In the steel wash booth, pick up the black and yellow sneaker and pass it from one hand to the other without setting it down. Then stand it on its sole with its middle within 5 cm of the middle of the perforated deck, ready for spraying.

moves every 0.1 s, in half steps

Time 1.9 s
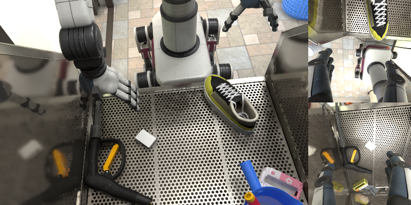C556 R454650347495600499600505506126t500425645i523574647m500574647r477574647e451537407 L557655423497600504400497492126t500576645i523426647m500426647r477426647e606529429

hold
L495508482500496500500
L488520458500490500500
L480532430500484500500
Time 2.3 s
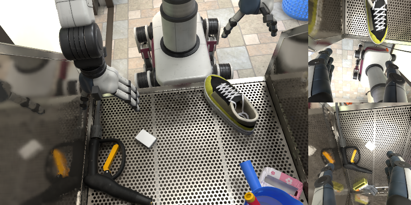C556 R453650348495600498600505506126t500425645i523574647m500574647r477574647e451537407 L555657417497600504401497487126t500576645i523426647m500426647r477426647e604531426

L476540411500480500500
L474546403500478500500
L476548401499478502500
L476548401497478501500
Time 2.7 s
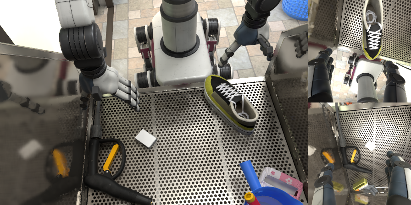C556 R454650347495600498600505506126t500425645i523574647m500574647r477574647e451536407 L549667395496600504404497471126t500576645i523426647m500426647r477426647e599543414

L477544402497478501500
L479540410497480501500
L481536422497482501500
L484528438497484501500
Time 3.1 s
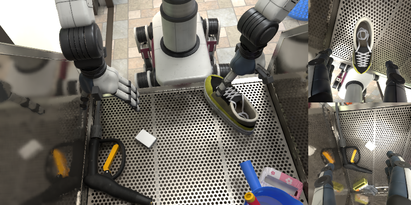C556 R454650347495600498600505506126t500425645i523574647m500574647r477574647e451536407 L545676376496600503410497457126t500576645i523426647m500426647r477426647e594556406

L490520454498488499500
L495510472
L498504489499498502500
hold
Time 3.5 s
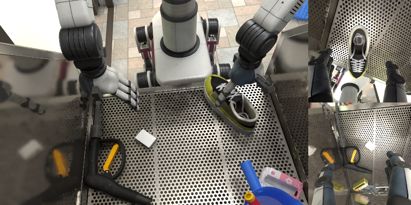C556 R453650347495600499600505506126t500425645i523574647m500574647r477574647e451536407 L543678371495600503412497453126t500576645i523426647m500426647r477426647e592561404

hold
L500528500
L500558500t500496500i500504500m500504500r500504500
L501580503t500488500i500512500m500512500r500512500e474548482
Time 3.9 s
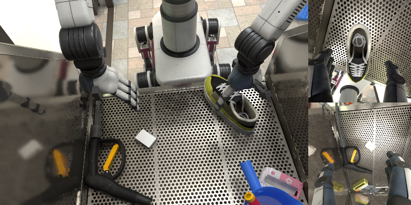C556 R454650347495600499600505506126t500425645i523574647m500574647r477574647e451537407 L544686371495600503412497453126t500573645i523429647m500429647r477429647e591565403

L502586504t500488500i500512500m500512500r500512500e471554482
L501578506t500494502i500502501m500502501r500502501e480556486
L502566504t500502500i500501500m500501500r500501500
L502550501498500499500t500495499i500509499m500509499r500509499
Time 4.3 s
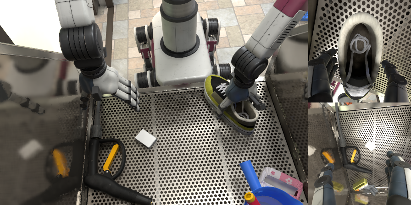C556 R454650347495600498600505506126t500425645i523574647m500574647r477574647e451537407 L544702372495600503412497453112t500566646i523437647m500437647r477437647e586577400

L502534501t500492498i500510499m500510499r500510499
L500516500t500490499i500510499m500510499r500510499
L500506500t500492500i500512500m500512500r500512500
Lt500493500i500512500m500512500r500512500
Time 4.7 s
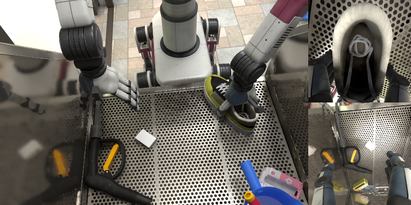C556 R454650347495600499600505506126t500425645i523574647m500574647r477574647e451537407 L544705372496600502412497453087t500556645i523452647m500452647r477450646e585580399

Lt500493500i500512500m500512500r500500501
Lt500494500i500512500m500512500r500497500
Lt500501500i500503500m500501500r500501500
Lt500489501i500504500m500505500r500508500
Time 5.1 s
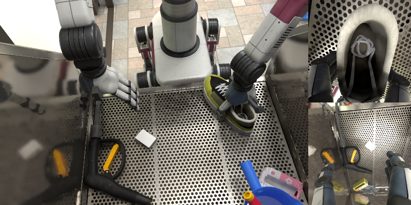C556 R454650347495600499600505506126t500425645i523574647m500574647r477574647e451537407 L544705372496600502411497454083t500556645i523459647m500456647r477451647e585580399

Lt500476499i500508499m500510499r500514499
Lt500468497i500513498m500515498r500516499
Re472502498 Li500514498m500516498
Re448504498 Lt500467496i500518498m500520498r500519499
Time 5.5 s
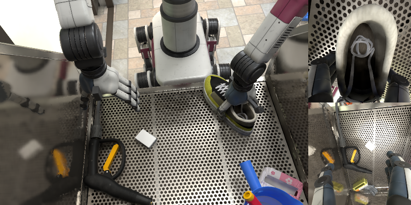C556 R454650347495600499600505506126t500425645i523574647m500574647r477574647e449537407 L544705372496600502412497453079t500553645i523459647m500456646r477453647e585580399

Re436508498
Re432512500
Re432520497
Re435526496
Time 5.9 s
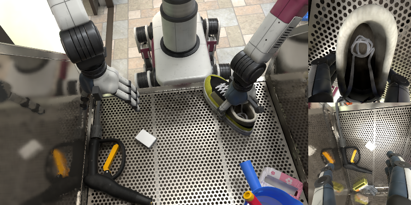C556 R454650347494600499600506506126t500425645i523574647m500574647r477574647e435539406 L544705372496600502412497453079t500553645i523459647m500456647r477453647e585580399

R500500500e430530500
Re432536500
Re432544500
R504500501e442544499 L500496500
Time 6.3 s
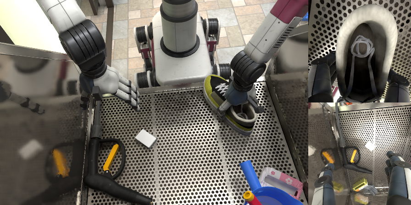C556 R454650348495600499600506506126t500425645i523574647m500574647r477574647e420547406 L544705372496600502412497453079t500553645i523459647m500456647r477453647e585580399

R528502512496498499500e476520500 L498484499
R557504527493494500500e513492499 L497468498
R581508538489492498500 L493450493500502500500
R593510542488492497500 L483440486500504500500
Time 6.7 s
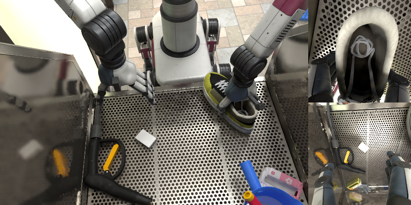C556 R464651352495600493599505510126t500425645i523574647m500574647r477574647e421547406 L543699371496600502411497454079t500553645i523459647m500456647r477453647e586576399

R598512548487492498500 L467438477500508500500
R600514549487492498500e577472494 L455446470502510501500
R600516549488492497500 L446462463502512501500
R598514548488492497500 L439476461502514501500
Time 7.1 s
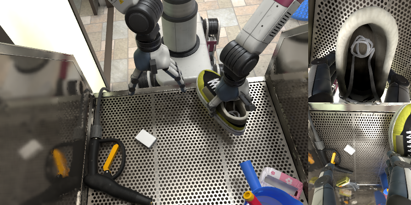C556 R489654363497598482599505515126t500425645i523574647m500574647r477574647e438541405 L533688364496600502408497462079t500553645i523459647m500456647r477453647e582572400

R598512548488490497500 L443486463502514501500
R595508548487490498500e605478516 L449488465500512500500
R589508546487492498500e596484519 L455490474500510500500
R579508540489494498500e582494518 L461490478499508502500
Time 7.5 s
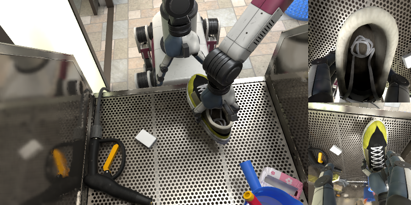C556 R509656373500596473598506521126t500425645i523574647m500574647r477574647e460536408 L522686358497600503405498470079t500553645i523459647m500456647r477453647e574577398

R565510532492494497500e563500514 L471494482499506502500
R550508522494494498500e550502512 L479496485500504500500
R527504514 L487498494
hold
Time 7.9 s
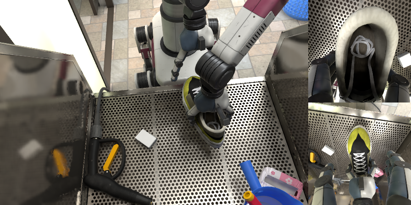C556 R518657377501595469597506524126t500425645i523574647m500574647r477574647e471537410 L518685356497600503404498472079t500553645i523459647m500456647r477453647e570579398

R500500500 L500498500
hold
R501504498498500499500 L500496500502500501500
R499524494e508518491
R497550486497500498500t500504500i500496500m500496500r500496500e502544472 L500498500
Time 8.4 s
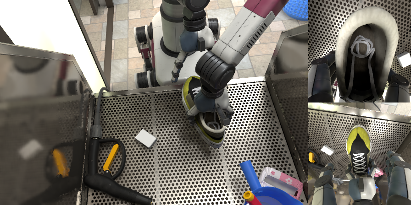C556 R518659377502595469597506524126t500425645i523574647m500574647r477574647e472538410 L518685356496600503404497472079t500553645i523459647m500456647r477453647e570579398

R499576480t500505500i500495500m500495500r500495500e504566462
R501586477497502498500e496584456
R505580479t500503500i500496500m500496500r500496500e495584461
R503568478t500502501i500499500m500499500r500499500e505570475
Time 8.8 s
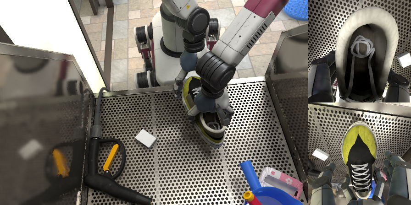C556 R518676372503594467597505523120t500430645i523568647m500568647r477568647e472554401 L518685356496600503404497472079t500553645i523459647m500456647r477453647e570579398

R502552482497500501500t500512503i500494501m500494501r500494501e509546487
R502534489t500506500i500494500m500494500r500494500e506532492
R501518496t500509498i500490499m500490499r500490499
Rt500506498i500490499m500490499r500490499
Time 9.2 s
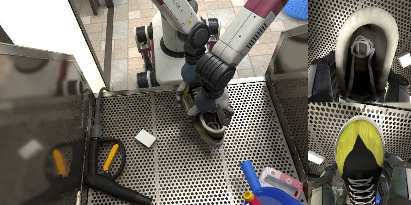C556 R518684369502594466597506523104t500438646i523561647m500560647r477560647e474562399 L518685356496600503404497472079t500553645i523459647m500456647r477453647e570579398

Rt500506499i500503500m500490500r500490500
Rt500499500i500498500m500499500r500499500
R498500499t500509502i500491501m500494501r500495501
Rt500522502i500484501m500488501r500488501
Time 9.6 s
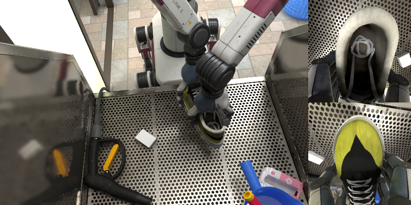C556 R518684369502594466597506523099t500440646i523558647m500557647r477556647e474562399 L518685356496600503404497472079t500553645i523460647m500457647r477454647e570579398

Rt500529501i500483501m500484501r500484501
hold
Rt500530499i500480500m500481500r500481500 L502500501t500475499i500513499m500514499r500514499
L502498501t500491501i500504500m500505500r500505500
L502496501500502500500t500501500i500499500m500499500r500499500
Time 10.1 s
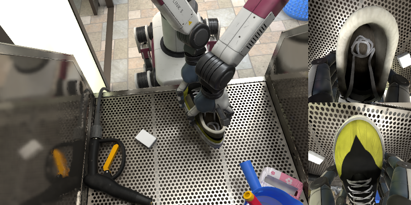C556 R518684369502594466597506523097t500441646i523557646m500556646r477555647e474562399 L518685356496600503404497472080t500554645i523460647m500457647r477454647e570579398

Rr500482500 Lt500502500i500498500m500498500r500498500
L500494500t500502500i500496500m500496500r500496500
L500480500t500503500i500495500m500495500r500495500
L499460502t500509500i500483500m500486500r500488500
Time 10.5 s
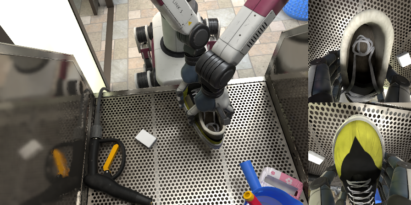C556 R518685369502594466597506523097t500441646i523557646m500555646r477554647e474563399 L519684356497600503404498472086t500558645i523457647m500454647r477451647e571578398

L500434500t500516499i500479500m500484500r500482500
L506412502t500515500i500479500m500481500r500484500
L520400506500504500500t500509500i500487500e532424517
L536402515502508501500t500503501i500491500m500492500r500492499e547424523
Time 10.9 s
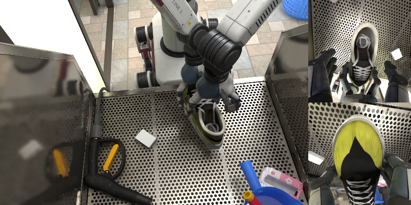C556 R518685369502594467597506523097t500440646i523557646m500555646r477554647e473563399 L519669356496600502404497473121t500573645i523434647m500434647r477432647e576565400

L562424526502512501500t500503500i500494500m500494500e567436526
L584448533502514501500t500502500
L592466536501516498500
L589476537501516498500
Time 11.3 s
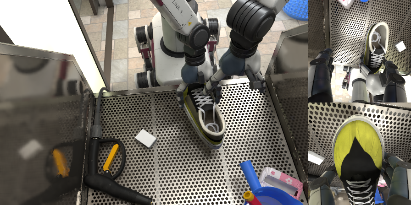C556 R518685369502594467597506523097t500440646i523556646m500555646r477554647e473563399 L536653363496600502401497483126t500576645i523426647m500426647r477426646e592553407

L576482530503514499500
L561486520503512499500
L534492511
hold
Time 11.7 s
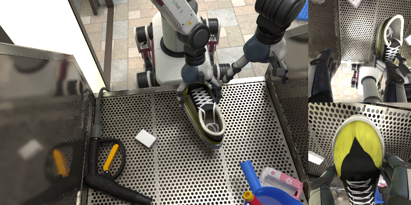C556 R518685369502594467597506523097t500440646i523556646m500555646r477554647e473563399 L549650368496600503400497491126t500576645i523426647m500426647r477426646e603550412

L502500501
L500500500
R498498496
R491502474
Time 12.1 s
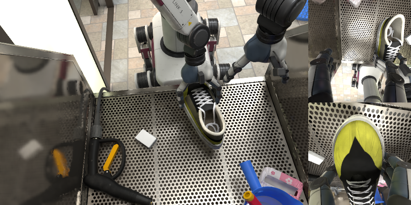C556 R518685369502594467597506523097t500440646i523556646m500555646r477554647e473563399 L550650368497600504400497491126t500576645i523426647m500426647r477426646e603550412

R480506448498502499500
R473512423498504499500
R468516408497504501500e470538484
R466518401497504501500e462552481
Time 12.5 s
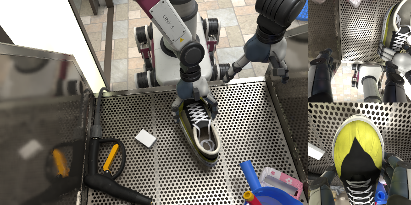C556 R513688354502594466598506521097t500440646i523556646m500555646r477554647e469568396 L549650368497600504400497491126t500576645i523426647m500426647r477426646e603550412

R464522403497506501500e461560483
R468532413
R473540426497504501500
R482546449
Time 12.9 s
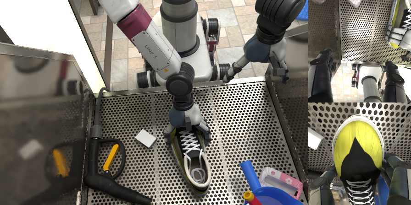C556 R506695335500594466598506517097t500440646i523556646m500555646r477554647e462583393 L549650368497600504400497491126t500576645i523426647m500426647r477426646e603550412

R492550473
R498542489
R499530497
R500514500
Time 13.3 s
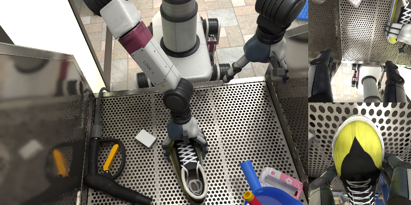C556 R504703332500594466598506517097t500440646i523556646m500555646r477554647e462594394 L549650368497600504400497491126t500576645i523426647m500426647r477426646e603550412

R501506503
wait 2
Rt500522501i500486501m500488501r500488500
R501504503t500508501i500495501m500496501r500496501
Rt500499500i500501500m500501500r500501500
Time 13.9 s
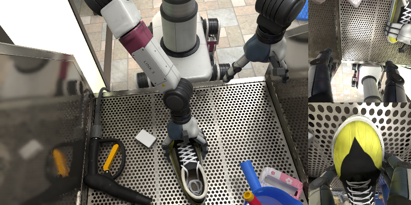C556 R504704331500594465598507517099t500439645i523557646m500555646r477555647e463594394 L549650369497600504400497491126t500576645i523426647m500426647r477426646e603550412

R501502503t500498500i500502500m500502500r500502500
R500490507t500497500i500503500m500503500r500503500
R500472514t500496500i500504500m500504500r500504500
R499448519t500489499i500510500m500512500r500512500e491438496
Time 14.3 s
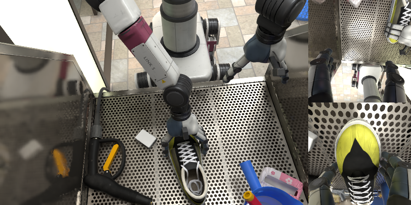C556 R504700333500594465598506517107t500435645i523561646m500560647r477559647e463590394 L549650368497600504400497491126t500576645i523426647m500426647r477426646e603550412

R497430525t500490500i500514500m500516500r500516500e487422498
R494418530t500493501m500512500e486410503
R491414538t500497501e484402509
R486422541t500498500e484408513
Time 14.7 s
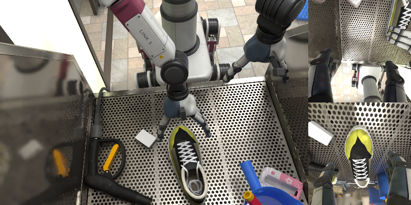C556 R503682340500593464598506517126t500426646i523574646m500574646r477574647e460571394 L549650369497600504400497491126t500576645i523426647m500426647r477426646e603550412

R482434544i500500501e483422515
R482448541
R484464535
R491482520
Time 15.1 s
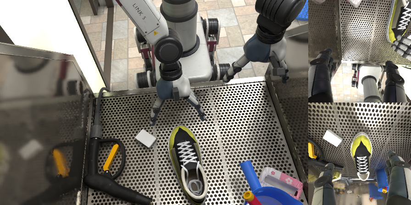C556 R499673348500593464598506517126t500424645i523574647m500574647r477574647e457556398 L549650369497600504400497491126t500576645i523426647m500426647r477426646e603550412

R497494508
hold
hold
hold
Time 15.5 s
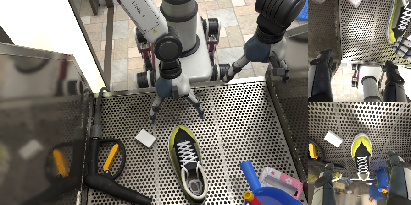C556 R499672349500594465598507517126t500424645i523574647m500574647r477574647e457555398 L549650368497600504400497491126t500576645i523426647m500426647r477426646e603550412

hold
hold
hold
hold
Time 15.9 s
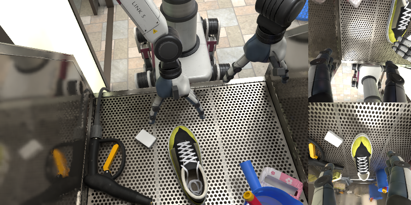C556 R499672349500594465598507517126t500424645i523574647m500574647r477574647e457555398 L549650368497600504400497491126t500576645i523426647m500426647r477426646e603550412

hold
hold
hold
hold
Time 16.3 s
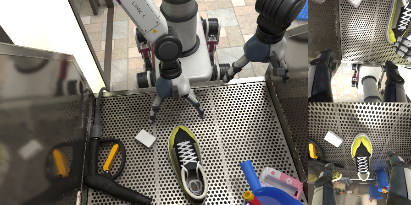C556 R499672349500594465598507517126t500424645i523574647m500574647r477574647e457555398 L549650368497600504400497491126t500576645i523426647m500426647r477426646e603550412

done
